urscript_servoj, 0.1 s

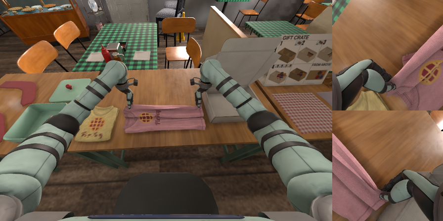R joints 59 32 -33 73 106 -135 84, 522 -179 53, -67 -2 -74, 74 3 -67, 0, tips 14 31 105, 18 42 106, 4 40 105. L joints 57 35 -32 77 108 -137 89, 512 198 55, -67 -2 -74, -74 -3 67, 0, tips 12 -28 105, 18 -40 105, 3 -42 106. Torso joints 230. Base. Head 0 47. Camera 145 0 543, 57 0 -82, 0 -100 0
servoj([1.0346, 0.5540, -0.5833, 1.2741, 1.8460, -2.3634, 1.4690]) # right
rq_move(255) # right
set_thumb([0.014, 0.031, 0.105]) # right
set_index([0.018, 0.042, 0.106]) # right
set_middle([0.004, 0.040, 0.105]) # right
servoj([0.9889, 0.6064, -0.5591, 1.3480, 1.8824, -2.3945, 1.5565]) # left
rq_move(255) # left
set_thumb([0.012, -0.028, 0.105]) # left
set_index([0.018, -0.040, 0.105]) # left
set_middle([0.003, -0.042, 0.106]) # left
set_torso([0.230])
set_base([0.000, 0.000, 0.0000])
set_head([0.0001, 0.8209])

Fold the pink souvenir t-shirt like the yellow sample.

servoj([1.0353, 0.5458, -0.5769, 1.2608, 1.8209, -2.3499, 1.4486]) # right
set_thumb([0.017, 0.063, 0.088]) # right
set_index([0.015, 0.021, 0.094]) # right
set_middle([0.004, 0.031, 0.099]) # right
servoj([0.9858, 0.5968, -0.5528, 1.3402, 1.8560, -2.3817, 1.5396]) # left
set_thumb([0.016, -0.063, 0.088]) # left
set_index([0.015, -0.019, 0.093]) # left
set_middle([0.004, -0.030, 0.099]) # left
set_base([0.000, 0.000, 0.0001])
